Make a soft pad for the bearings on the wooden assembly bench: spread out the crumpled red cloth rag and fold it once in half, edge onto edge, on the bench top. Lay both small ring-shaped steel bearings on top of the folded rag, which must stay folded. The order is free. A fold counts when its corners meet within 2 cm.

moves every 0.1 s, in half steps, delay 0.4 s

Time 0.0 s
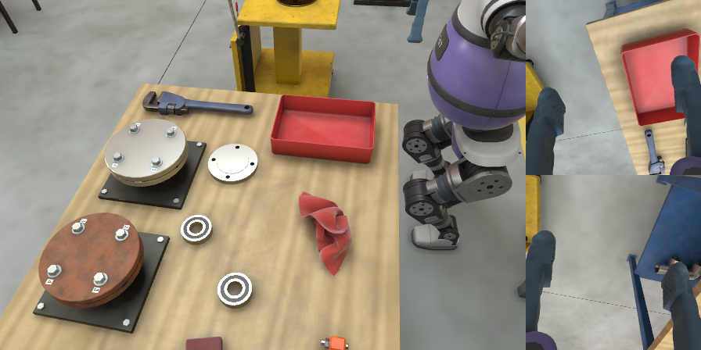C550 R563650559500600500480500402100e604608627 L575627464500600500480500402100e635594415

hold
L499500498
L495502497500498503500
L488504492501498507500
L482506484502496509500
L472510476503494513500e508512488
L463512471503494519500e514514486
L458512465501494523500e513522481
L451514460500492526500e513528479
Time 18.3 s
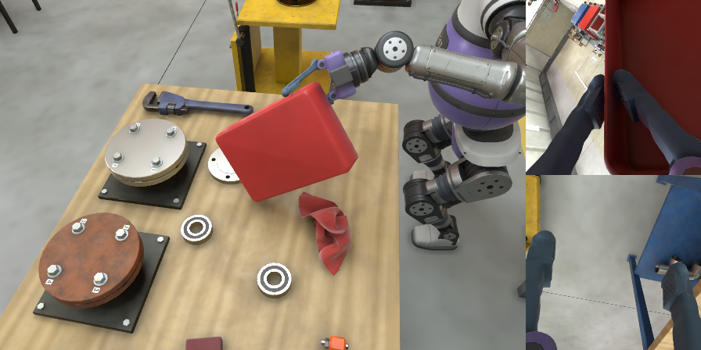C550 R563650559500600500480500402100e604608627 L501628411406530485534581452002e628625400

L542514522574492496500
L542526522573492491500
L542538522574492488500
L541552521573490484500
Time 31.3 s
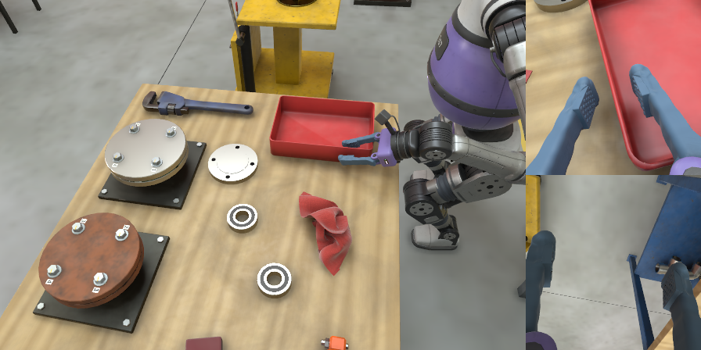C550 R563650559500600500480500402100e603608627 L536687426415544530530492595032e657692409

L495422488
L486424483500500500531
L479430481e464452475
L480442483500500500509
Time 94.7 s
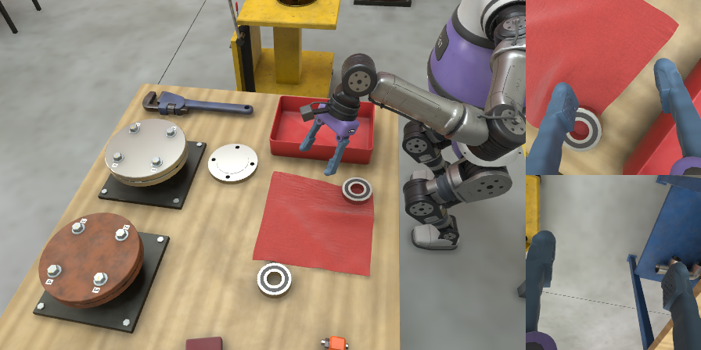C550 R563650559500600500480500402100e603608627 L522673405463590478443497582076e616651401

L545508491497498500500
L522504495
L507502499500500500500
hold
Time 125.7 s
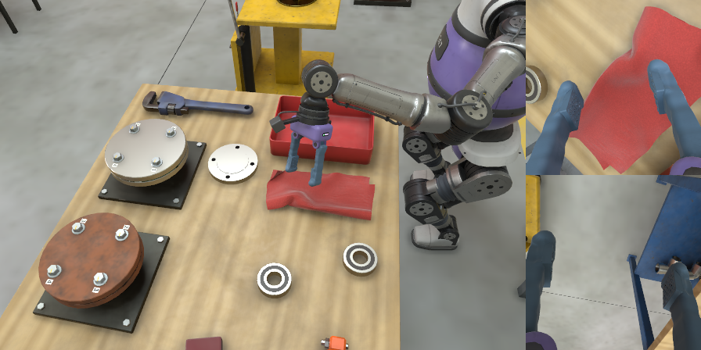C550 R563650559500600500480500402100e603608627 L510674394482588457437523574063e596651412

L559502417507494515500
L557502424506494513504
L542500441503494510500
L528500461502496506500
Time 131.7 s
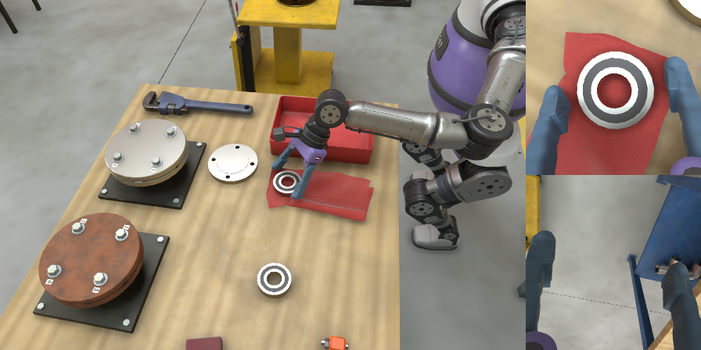C550 R563650559500600500480500402100e603608627 L499691407453585478457500590090e603656407

L584498454506536469500
L587504451504538468490
L587508451503538466500
L585508453505536465491
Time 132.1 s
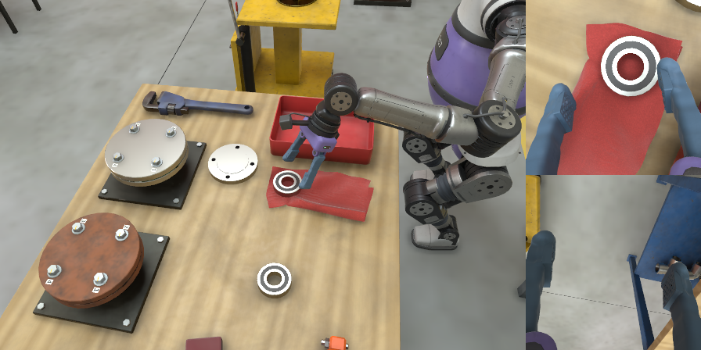C550 R563650559500600500480500402100e603608627 L509680402461591485471503596069e608651404

L582508455504534468500
L575506459503532472496
L557504468502524477500
L536502478502516483500
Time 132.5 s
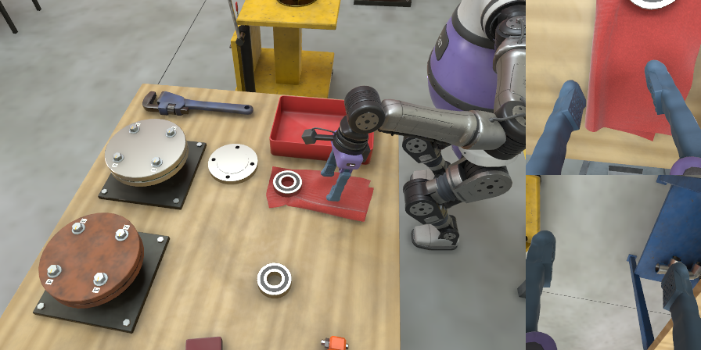C550 R563650559500600500480500402100e603608627 L526681393479598495496504600054e614649401

L517502489
L504502499500502497500
L500500500
hold
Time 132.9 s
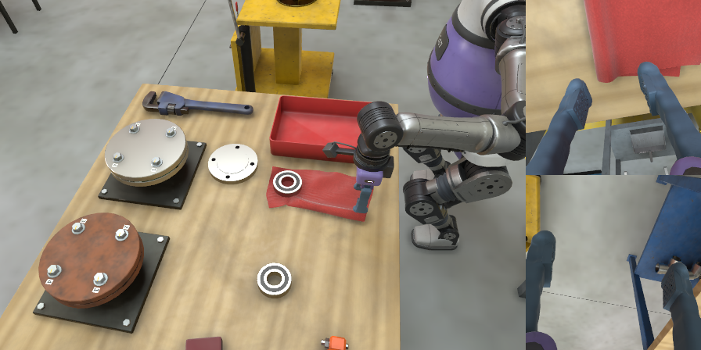C550 R563650559500600500480500402100e603608627 L541682385498600500518500598046e618648400

L497502500500502500497
L493512498498510501500
L486526496498516501496
L486544496500516500500
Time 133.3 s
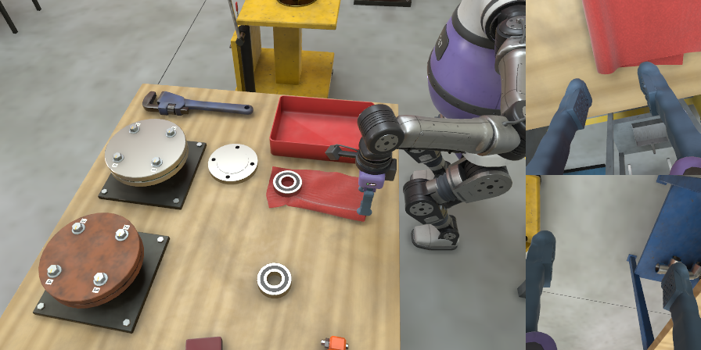C550 R563650559500600500480500402100e603608627 L542682384500600500520499598046e618648400

L490552498500510500500
L494544499
L499530498500502500500
L500516500
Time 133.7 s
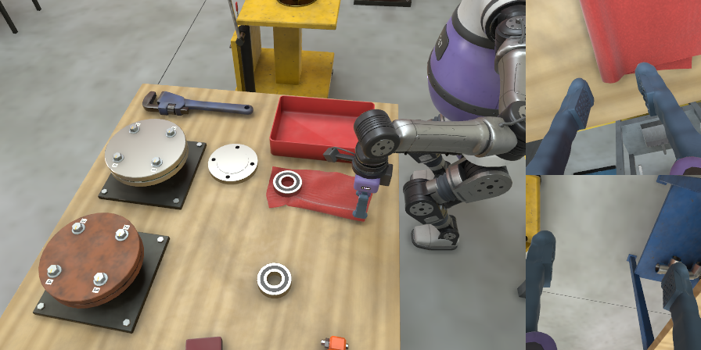C550 R563650559500600500480500402100e603608627 L540686384500600500528500596042e617649400

hold
hold
L500502500500500500460
L500500500500500500460
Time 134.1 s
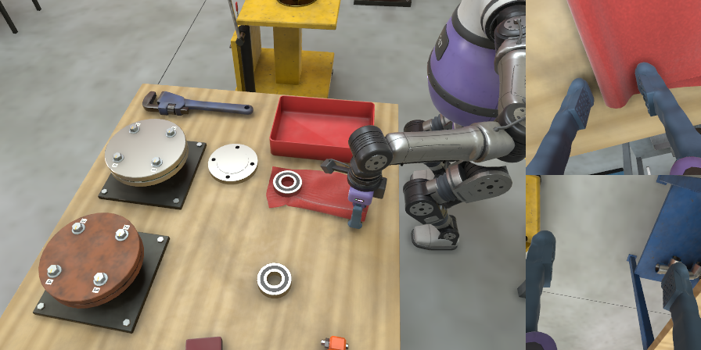C550 R563650559500600500480500402100e603608627 L539695383500600500532500595042e617650400

L500500500500500500460
L499500498498500501490
L500502500498500501495
L500508497
hold
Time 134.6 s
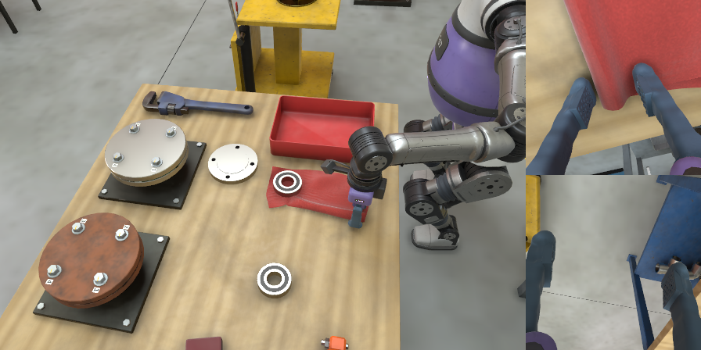C550 R563650559500600500480500402100e603608627 L539695383500600500532500595028e617650400

hold
hold
hold
hold
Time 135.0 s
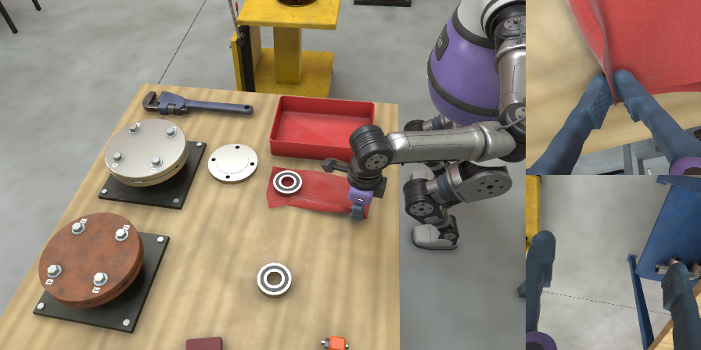C550 R563650559500600500480500402100e603608627 L539695384499600500532500595003e617650400

hold
L501502494
L498502488
L499502486
L499502486499500498511
L497500484
L496500483500500500522
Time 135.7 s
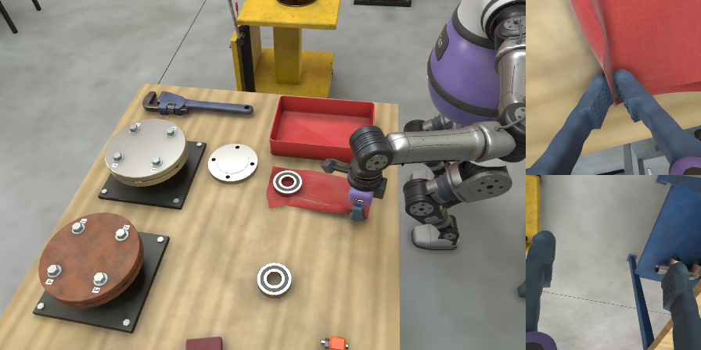C550 R563650559500600500480500402100e603608627 L539695383499600500532500595003e617650400

L496500485
L496498485500500500505
L494500484
L495500481
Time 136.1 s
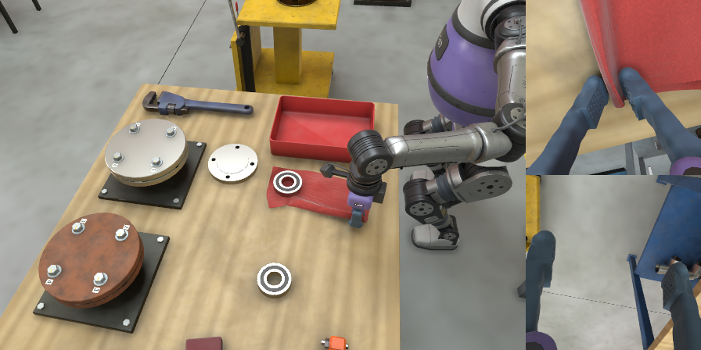C550 R563650559500600500480500402100e603608627 L538695380500600500532500595019e615651401

L495500478
L494500477
L494500477
L495502475
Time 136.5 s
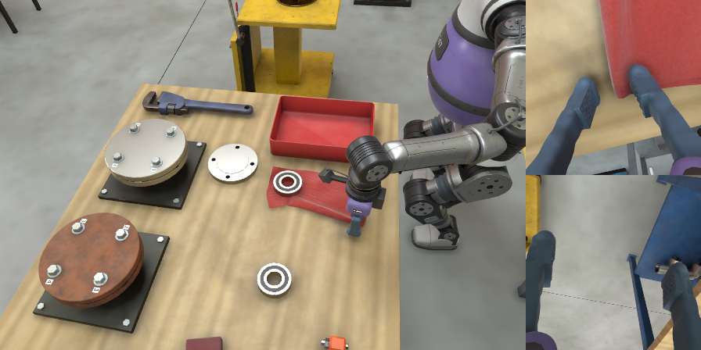C550 R563650559500600500480500402100e603608627 L537695376500600500532500595030e612651402

L494500474
L494496477
L496486485
L498474491
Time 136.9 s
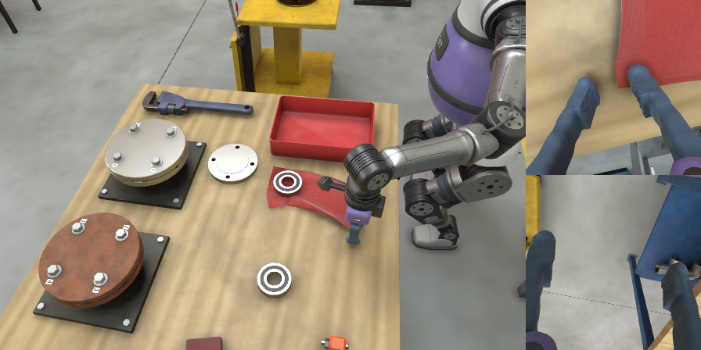C550 R563650559500600500480500402100e603608627 L536695371500600500532500595030e608651404

L500462490
L498458491
L496464493
L498474494
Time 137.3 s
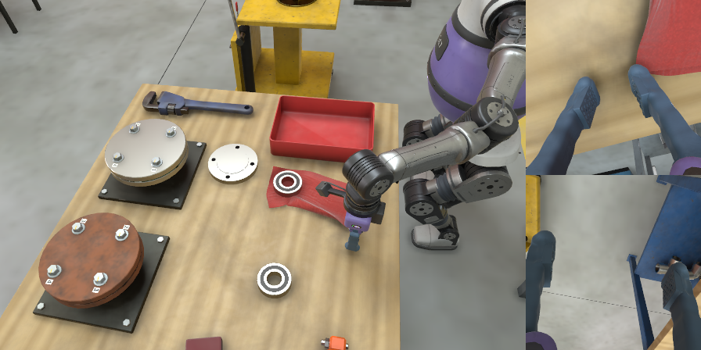C550 R563650559500600500480500402100e603608627 L535692367500600500532500595030e604650407

L500486497
hold
hold
hold
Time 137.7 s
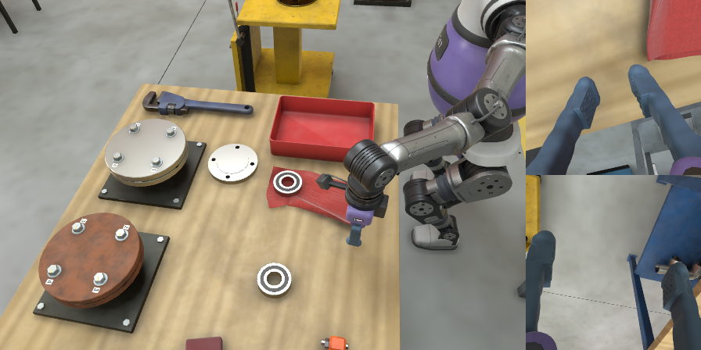C550 R563650559500600500480500402100e603608627 L535684365500600500532500595030e599646409

L485498494498490510506
L469496487497480521517
L453496481494470534500
L440494477492462540512
L434490474490460545500
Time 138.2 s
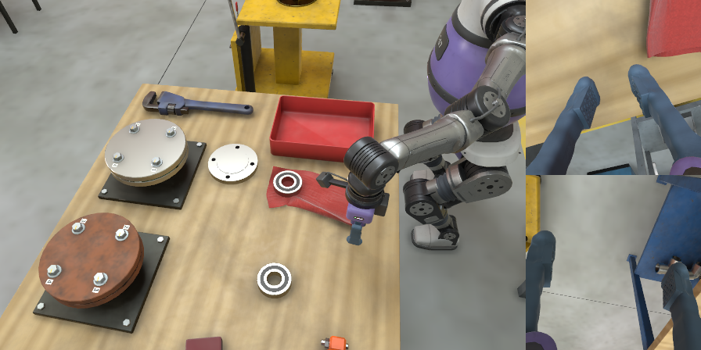C550 R563650559500600500480500402100e603608627 L535683365500600500532500595030e599645410

L434488474490460547512
L437490474493460548500
L436490473491460546512
L436488473490458547500e518506490
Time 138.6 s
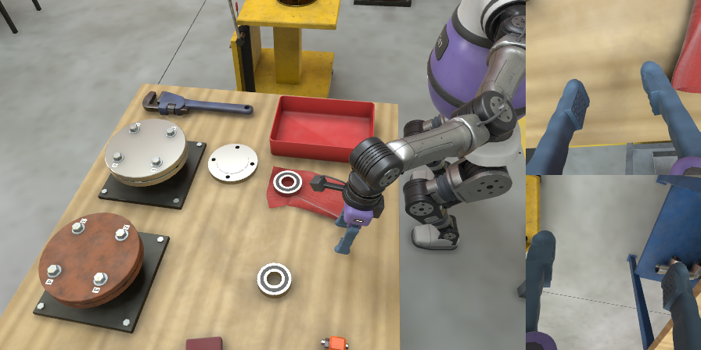C550 R563650559500600500480500402100e603608627 L525682361478597493509509599057e602647408

L437488474490460547512
L439488473491460546500
L441490473492462543505
L453492481492470535500
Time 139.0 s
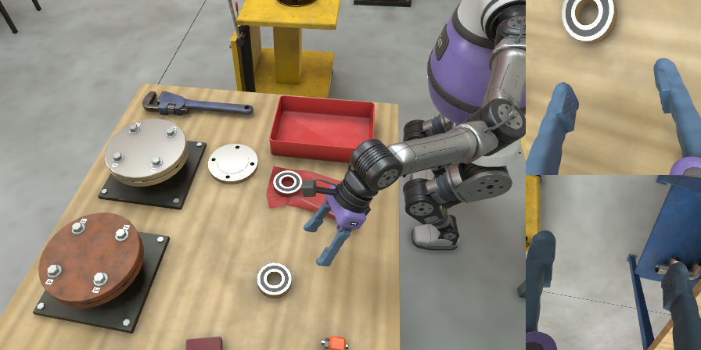C550 R563650559500600500480500402100e603608627 L509679354449581473470513595080e608651404

L469494487493478526500
L484496493
hold
hold
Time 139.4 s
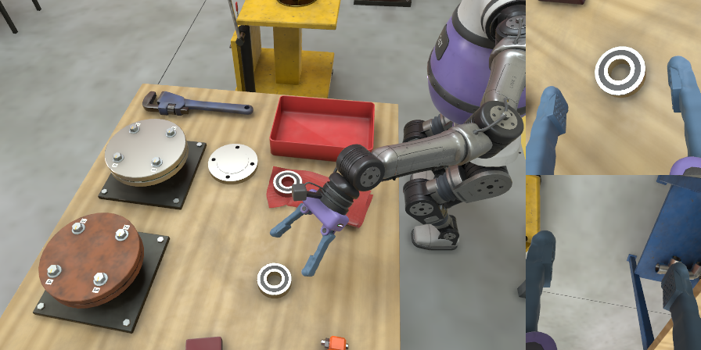C550 R563650559500600500480500402100e603608627 L497677349437562453444505583096e605653406

hold
L496514495498498501500
L490530490
L486544486498500501500
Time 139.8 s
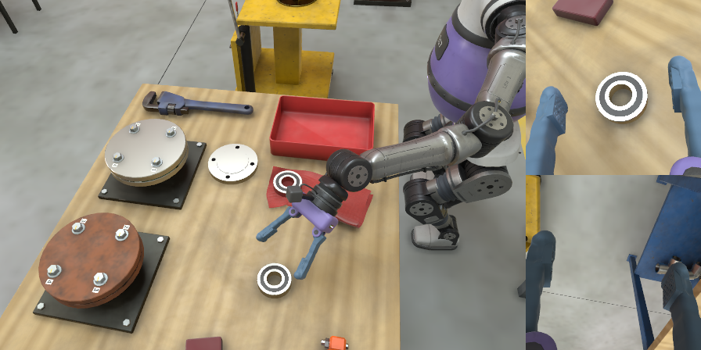C550 R563650559500600500480500402100e603608627 L493676347435554446436500577096e603654407

L486552483497500503500
L490550488
L492540494
L493532495
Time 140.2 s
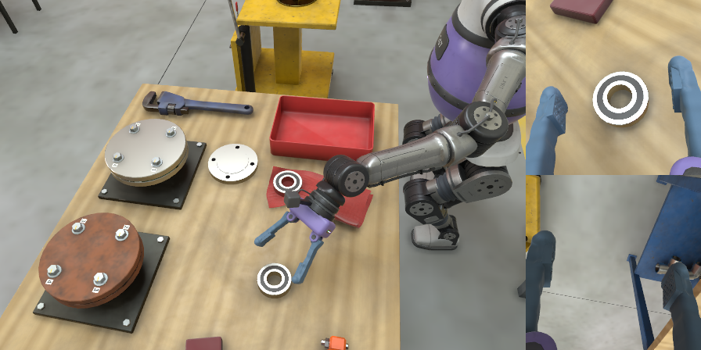C550 R563650559500600500480500402100e603608627 L492680346435553445435500576096e601655409

L496526495
L499514498
hold
hold
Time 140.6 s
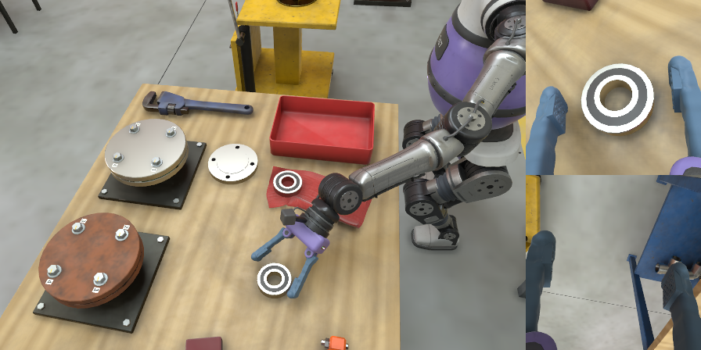C550 R563650559500600500480500402100e603608627 L489691343435551444435500576096e596659413

L500500500500500500460
L500500500500500500460
L498500501500500500460
L500500500500500500462
hold
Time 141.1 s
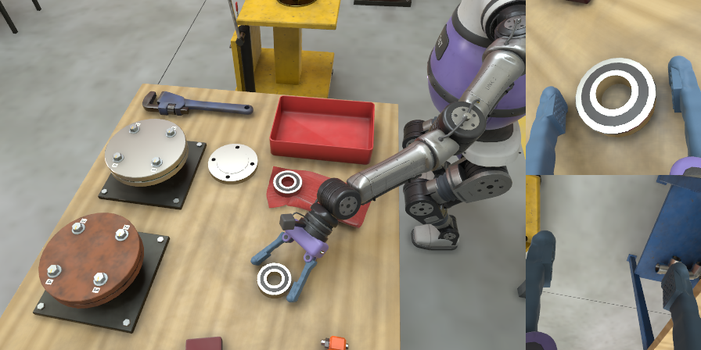C550 R563650559500600500480500402100e603608627 L489693343435551444435500576096e594660415

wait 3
L505484506
L511466514
L522444523
L532434536501502502500
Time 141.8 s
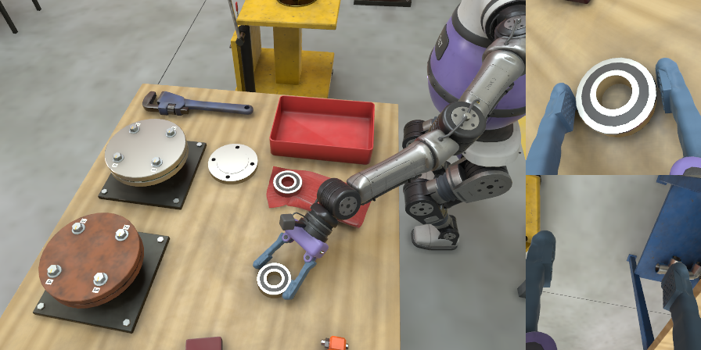C550 R563650559500600500480500402100e603608627 L489693343435551444435500576076e594660415

L544444550501508502500
L553458560500512500500
L559476571500516500500
L564490577500520500500
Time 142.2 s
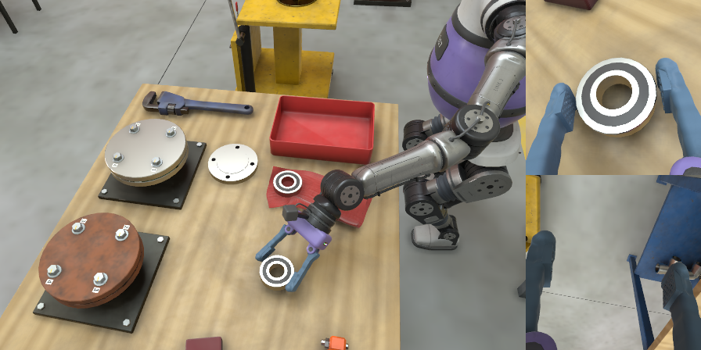C550 R562650559500600500480500402100e603608627 L491687346435551444435501576076e601658409

L565498579502520499500
L567498577502520499500e581456485
L566496580502520499500e579460492
L565498579502520499500
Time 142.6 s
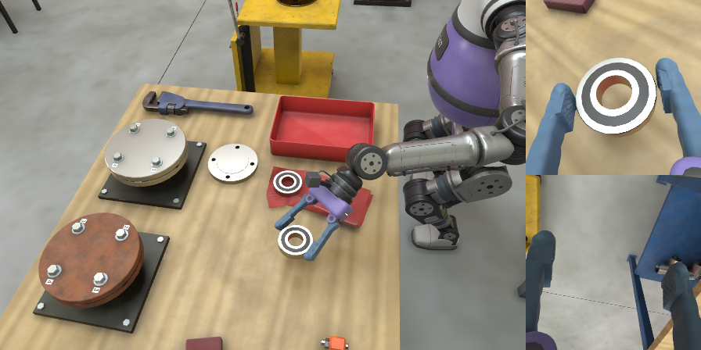C550 R562650559500600500480500402100e603608627 L504678361429551451443500582076e626647397

L563504573500518500500
L556512568501516502500
L543528552500512500500
L529542535500506500500
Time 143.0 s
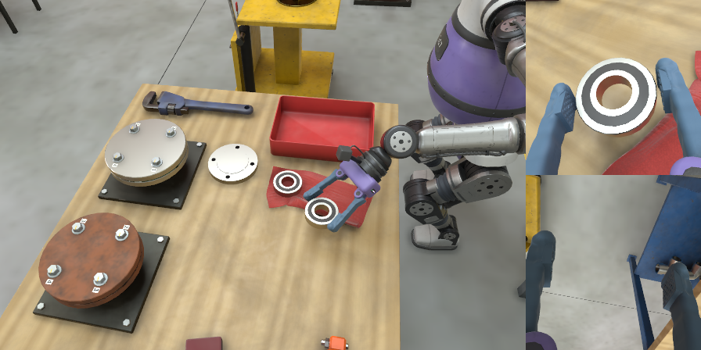C550 R562650559500600500480500402100e603608627 L517678376424551460454500589076e639640395

L518548522
L511544514
L506534508
L503522503500500500514
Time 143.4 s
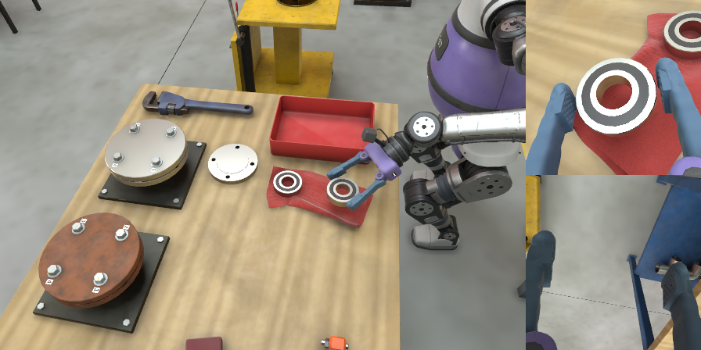C550 R563650559500600500480500402100e603608627 L530681391420551469464501593076e651634396

L501510502
hold
hold
L502500499
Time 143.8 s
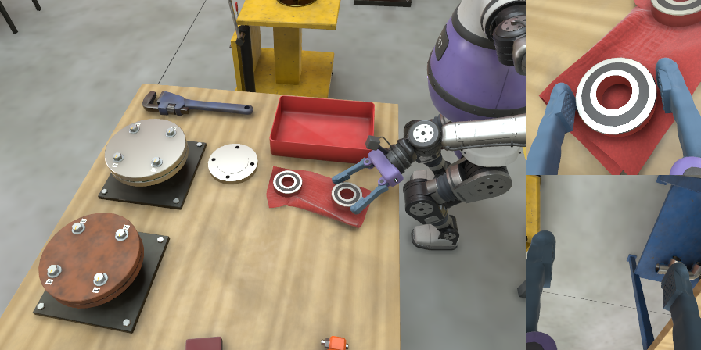C550 R563650559500600500480500402100e603608627 L532691394419551470465500594076e651636395

L503484500
L505462503
L511438504
L517422502500500500504
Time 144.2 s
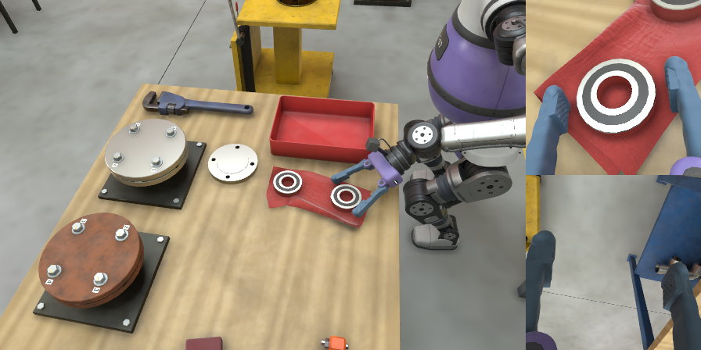C550 R563650559500600500480500402100e603608627 L533692394419551470465500594090e651636395

L524414501
L528410500500500500508
L531412500
L533418499
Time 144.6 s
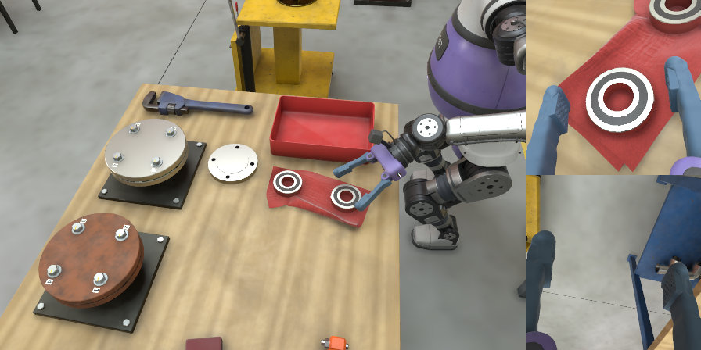C550 R563650559500600500480500402100e603608627 L534684395419551470465500594090e654633396

L524438498
L514460499
L507482499
hold
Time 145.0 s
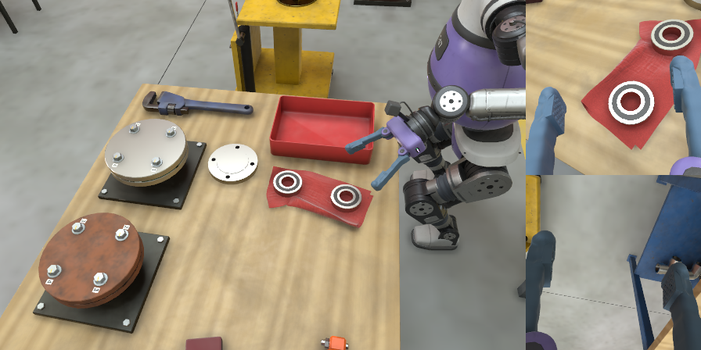C550 R563650559500600500480500402100e603608627 L541662395419551470465500594098e665624400

hold
hold
L483508504501506494500
L465518511501510489500
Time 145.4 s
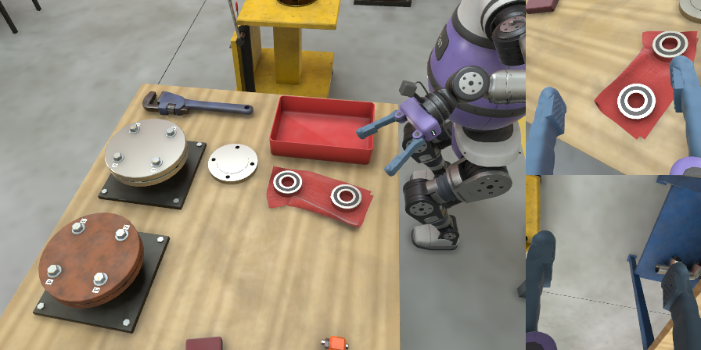C550 R563650559500600500480500402100e603608627 L544655395419551470465500594098e668621402

L446528516503516482500
L430536522504520476495
L420540525502522475500
L415544526502524475492
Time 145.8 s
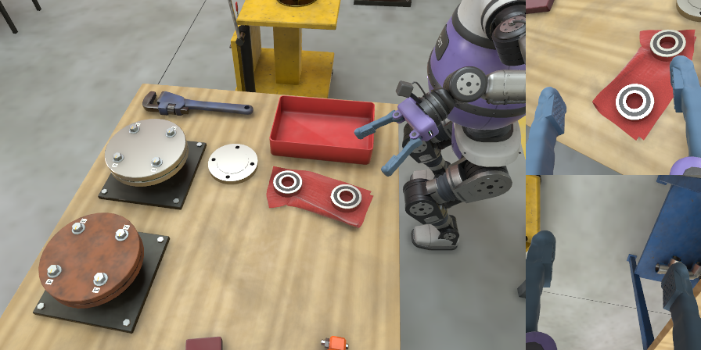C550 R563650559500600500480500402100e603608627 L540657396421555473469501595098e664622401

L415542526504524473500
L417542525504524473497
L423542523504522476500
L430540522502520477500
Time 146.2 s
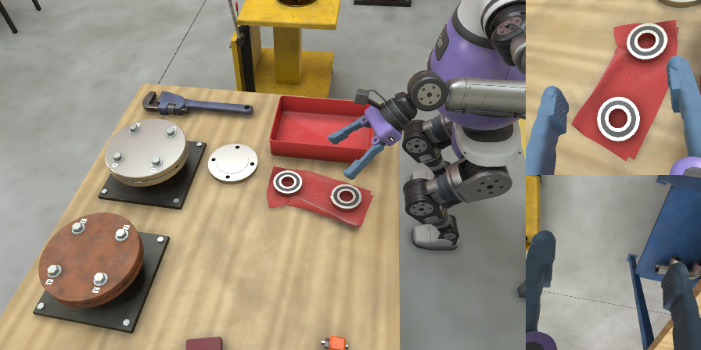C550 R563650559500600500480500402100e603608627 L526664400428568485483503599091e648627397

L446528519502516483500
L463516515500510490500
L482504507499504496500
hold
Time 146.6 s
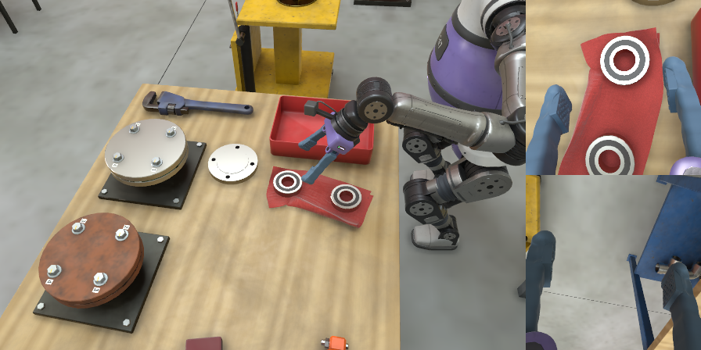C550 R563650559500600500480500402100e603608627 L508674405442581500501501600087e620652399

L499500498
hold
L500502500
L497514500
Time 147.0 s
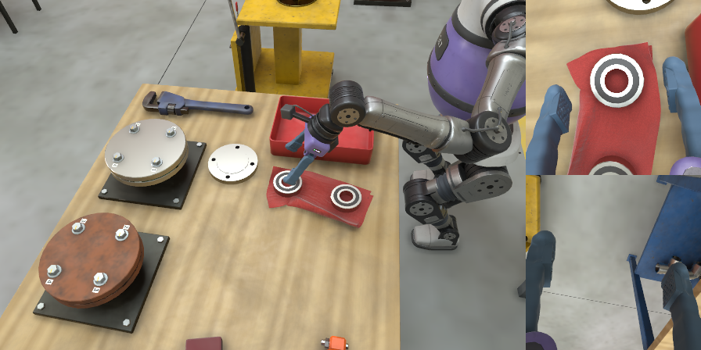C550 R563650559500600500480500402100e603608627 L501677408448585505509499600087e604660407

L494528499
L492544499
L490552500
L493548501497500500500
L494538499
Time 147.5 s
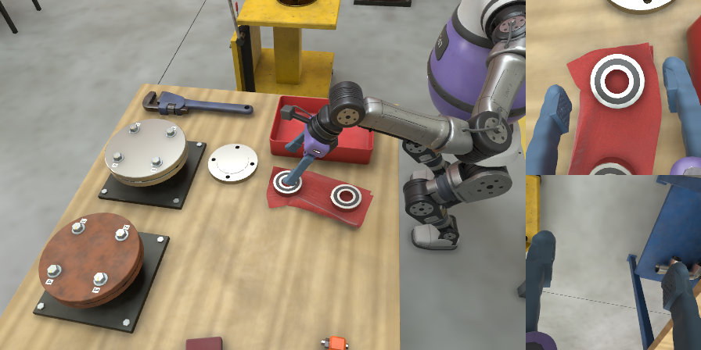C550 R563650559500600500480500402100e603608627 L501678408448585505508500600087e604660407

L497530500
L497524500
L499512498
hold
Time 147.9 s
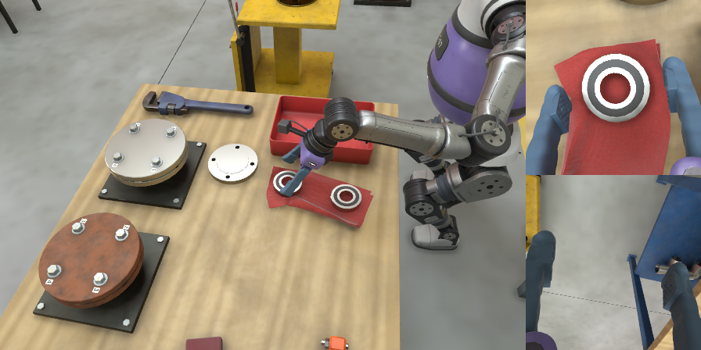C550 R563650559500600500480500402100e603608627 L499688408448585504508500600087e605663407

hold
L500500500500500500468
hold
hold
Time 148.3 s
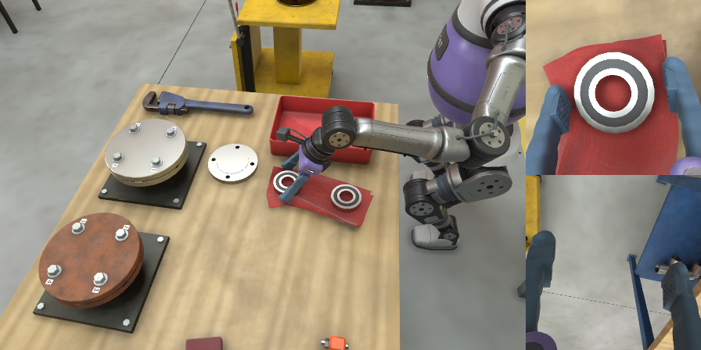C550 R563650559500600500480500402100e603608627 L499693408448585504508501600087e605664408

hold
hold
hold
L498492504
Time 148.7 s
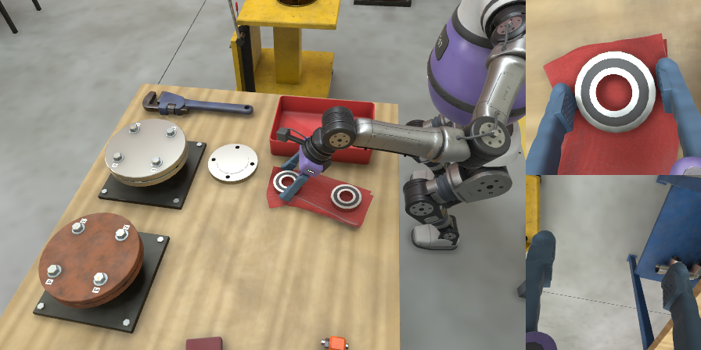C550 R563650559500600500480500402100e603608627 L499693408448585504508501600076e605664408

L495488509
L493490514
L492496515
L493502511
L498508504501500502510
L500506500
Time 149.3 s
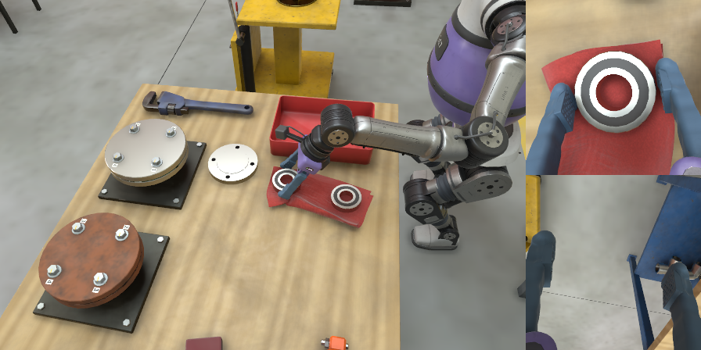C550 R562650559500600500480500402100e603608627 L498692409448585504508501600076e605664408

L502500499500500500500
hold
L500498500
L501484502
